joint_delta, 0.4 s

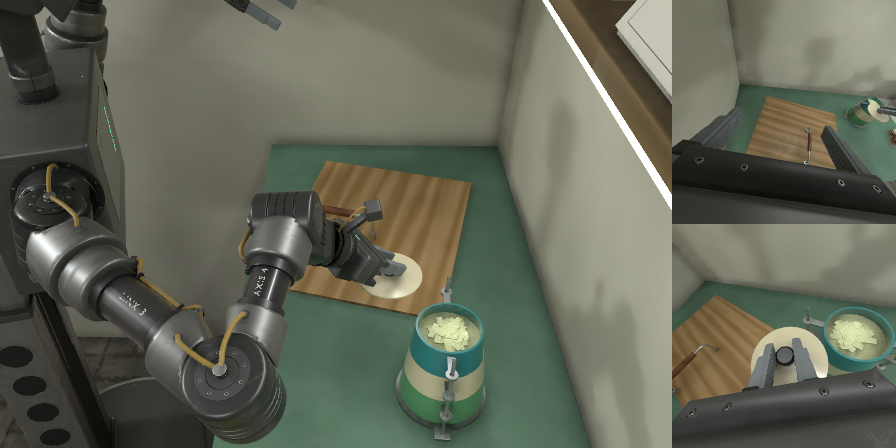R joints 81 61 -64 131 -72 -33 -44, 565 -298 226, 76 20 -62, 25 -97 -1, 24. L joints 162 -7 129 131 73 0 -42, 509 292 436, 76 -40 -51, -46 -89 1, 110. Torso joints 706. Base. Camera 280 -1035 947, 19 75 -63, 97 -26 -1

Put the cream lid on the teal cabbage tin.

R601544414418486502540476 L498499500500501499500500 B500500500
